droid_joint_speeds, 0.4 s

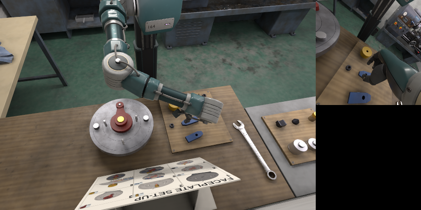R joints 81 12 -95 67 116 -100 -116, 479 22 65, -1 -6 -100, -99 12 1, 22, tips 15 21 124, 15 73 125, 7 43 74, -10 40 66, -22 39 59. Torso joints 748. Base. Camera 840 -230 734, -55 19 -82, 30 95 2

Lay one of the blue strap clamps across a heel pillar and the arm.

[-0.02, -0.31, -0.07, -0.32, -0.04, -0.08, -0.46, 0.78, 0.000, 0.000, 0.000, 0.000, 0.000, 0.000, 0.000, 0.000, 0.000, 0.000, 0.000, 0.000, 0.000, 0.000, 0.000, 0.000, 0.000, 0.000, 0.000]
